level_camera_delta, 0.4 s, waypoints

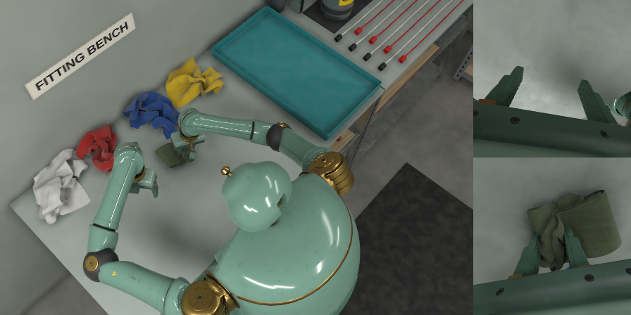R -176 1549 910, -20 98 6, -90 -16 -40, 33. L -287 1396 671, 0 100 1, 99 0 -14, 80. Base. Camera 2330, 1 87 49, 100 -1 0

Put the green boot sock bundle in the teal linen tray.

R497502499500500500491 L500500500 B500500500
